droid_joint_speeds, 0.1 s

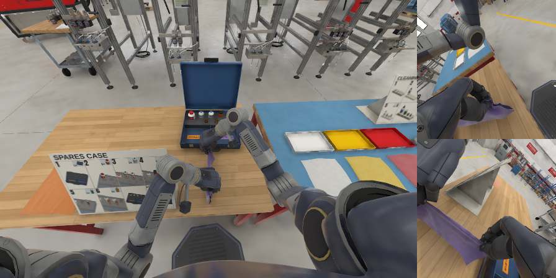R joints 24 37 -43 84 58 -91 -55, 474 -60 120, 0 0 -100, 10 100 0, 0, tips 17 40 125, 24 51 125, 6 47 125, -10 43 56, -22 42 51. L joints -11 6 -23 115 31 -95 -43, 288 -43 119, 0 0 -100, -4 100 0, 0, tips 15 -50 120, 23 -57 125, 4 -53 124, -10 -43 56, -22 -42 51. Torso joints 636. Base. Head -8 52. Camera 108 -11 690, 61 -9 -79, -14 -99 0

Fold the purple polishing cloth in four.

[0.00, 0.00, 0.00, 0.00, 0.00, 0.00, 0.00, 1.00, 0.000, 0.000, 0.000, 0.000, 0.000, 0.000, 0.000, 0.000, 0.000, 0.000, 0.000, 0.000, 0.000, 0.000, 0.000, 0.00, 0.00, 0.00, 0.00, 0.00, 0.00, 0.00, 1.00, 0.000, 0.000, 0.000, 0.000, 0.000, 0.000, 0.000, 0.000, 0.000, 0.000, 0.000, 0.000, 0.000, 0.000, 0.000, 0.000, 0.000, 0.000, 0.00, 0.00, 0.00]
